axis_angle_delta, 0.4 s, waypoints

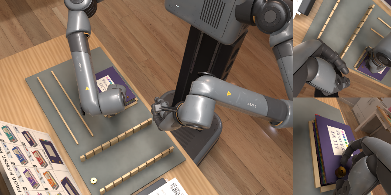R 422 -106 45, -2 -1 -100, -82 -57 2, 18, tips 17 22 107, 26 70 109, 6 44 75, -13 40 66. L 432 85 257, -50 -79 -36, -34 -20 92, 5, tips 17 -36 124, 24 -58 124, 6 -58 124, -14 -58 121. Camera 903 357 1091, -47 -31 -83, -63 77 6

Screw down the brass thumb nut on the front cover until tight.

right position: 0.0 -0.1 -0.2; rotation: 0.00 0.00 1.00 18.1; gripper: 1.9; thumb: 0.0 0.0 0.0; index: 0.0 0.0 0.0; middle: 0.0 0.0 0.0; ring: 0.0 0.0 0.0
left position: 0.0 0.0 0.0; thumb: 0.1 -0.1 0.0; index: 0.0 0.1 0.0; middle: 0.0 0.0 0.0; ring: 0.0 0.0 0.0
